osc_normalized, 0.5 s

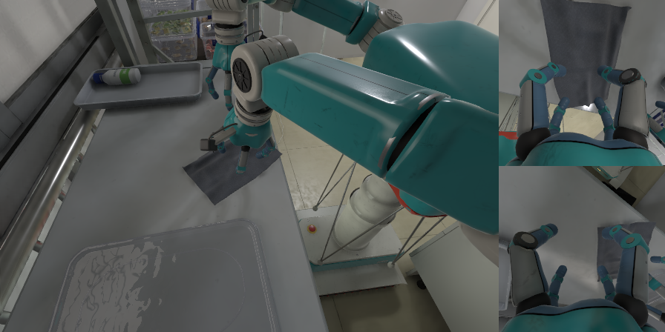R 507 -93 1002, 1 7 -100, 26 96 7, 85, tips 0 -52 123, 46 0 123, 0 47 123, -46 0 123. L 506 75 976, 16 -25 -96, 97 -14 20, 63, tips 0 38 123, 38 0 123, 0 -38 123, -38 0 123. Camera 523 410 1328, -6 -64 -77, -99 12 -2

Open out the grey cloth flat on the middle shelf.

[0.120, 0.077, 0.008, 0.091, -0.049, 0.567, 0.00, 0.000, 0.037, 0.001, -0.047, 0.000, -0.005, 0.000, -0.051, -0.005, 0.047, 0.000, -0.005, 0.000, 0.000, 0.000, 0.000, 0.000, 0.000, -0.01, 0.000, 0.000, 0.000, 0.000, 0.000, 0.000, 0.000, 0.000, 0.000, 0.000, 0.000, 0.000]
